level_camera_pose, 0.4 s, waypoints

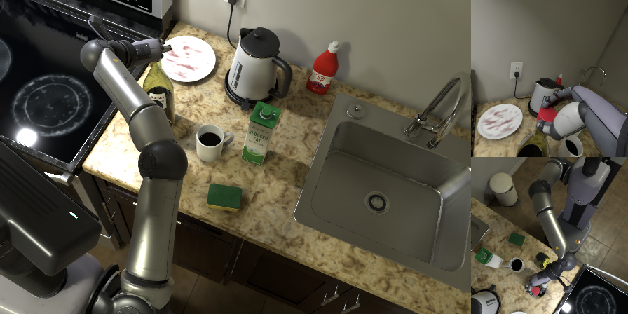R -129 858 753, 1 81 59, 97 -16 21, 25, tips 10 22 103, 21 54 104, 7 66 107, -8 36 47. Camera 2091, 8 88 47, 100 -9 0
R468714438501581559597484521025t500500500i500500500m500500500r500500500

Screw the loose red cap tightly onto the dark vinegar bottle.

R467715438500581559597485521059t502482501i501524501m499516498r500499504
